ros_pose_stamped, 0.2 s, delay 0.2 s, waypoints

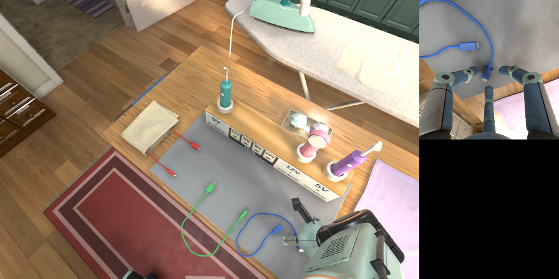R 500 -335 40, 0 0 -100, 48 -88 0, 43, tips 0 -29 147, 26 15 147, -25 14 147. Base. Camera 379 -141 661, 37 25 -89, 51 -86 -3
pose: {position: {x: 0.5004, y: -0.3345, z: 0.0403}, orientation: {x: 0.969, y: 0.248, z: 0.001, w: 0.000}}
gripper: {position: 0.0426}
thumb: {thumb_x: 0.0000, thumb_y: -0.0295, thumb_z: 0.1467}
index: {index_x: 0.0257, index_y: 0.0147, index_z: 0.1465}
middle: {middle_x: -0.0251, middle_y: 0.0142, middle_z: 0.1466}
base: {forward: 0.0000, left: 0.0000, turn_left: 0.000}

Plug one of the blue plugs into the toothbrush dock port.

pose: {position: {x: 0.5004, y: -0.3345, z: 0.0323}, orientation: {x: 0.949, y: 0.315, z: 0.001, w: 0.000}}
gripper: {position: 0.0421}
thumb: {thumb_x: 0.0000, thumb_y: -0.0296, thumb_z: 0.1467}
index: {index_x: 0.0257, index_y: 0.0148, index_z: 0.1465}
middle: {middle_x: -0.0253, middle_y: 0.0142, middle_z: 0.1466}
base: {forward: -0.0005, left: -0.0001, turn_left: 0.000}
